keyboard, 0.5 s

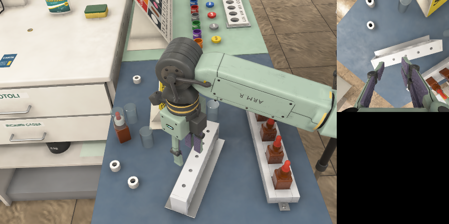R -3 567 431, 1 100 0, 65 -1 76, 43. Base. Camera 715, -6 71 70, 100 8 0

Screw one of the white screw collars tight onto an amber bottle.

> a65 f6 w5 q20 z4
